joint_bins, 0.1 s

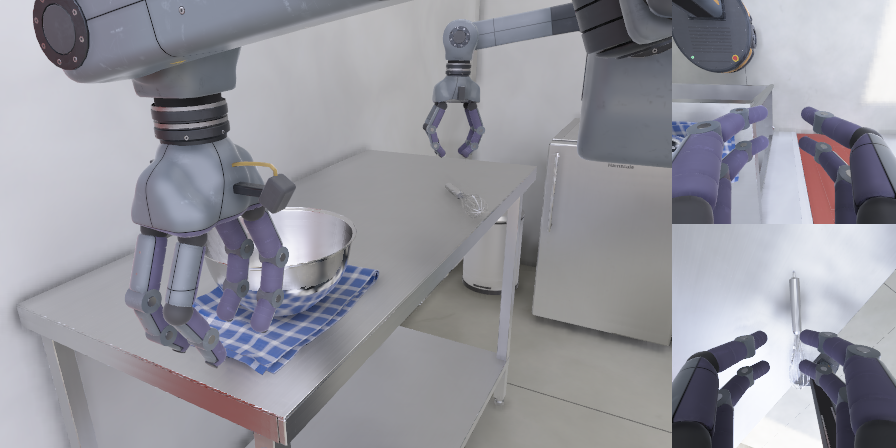R joints 96 92 -105 108 -89 79 -18, 487 -417 136, 1 8 -100, -84 -54 -6, 40, tips 22 -30 176, 22 30 176, -22 29 176, -22 -30 176. L joints 69 120 -79 115 -83 80 85, 349 550 190, 0 -1 -100, 0 100 -1, 42, tips 22 30 176, 22 -30 176, -22 -30 176, -22 30 176. Torso joints 760. Camera 16 858 453, 51 -78 -35, -85 -53 -4

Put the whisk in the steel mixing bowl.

126 126 128 121 128 129 122 68 128 128 128 128 128 128 128 128 128 128 128 128 128 128 128 128 128 128 128 71 128 128 128 128 128 128 128 128 128 128 128 128 128
